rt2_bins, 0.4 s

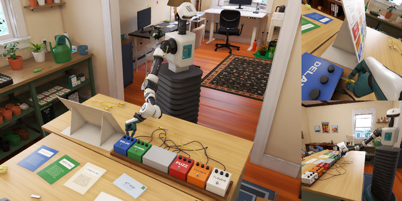R 364 -660 50, 21 -25 -95, -88 -47 -7, 2, tips 14 33 123, 16 57 126, 7 45 63, -10 43 57, -22 42 51. Base. Camera 1611 -1224 1051, -76 44 -48, 50 87 0

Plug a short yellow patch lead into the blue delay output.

0 127 130 127 128 128 128 240 128 128 128 128 129 128 128 128 128 128 128 128 128 128 128 128 128 128
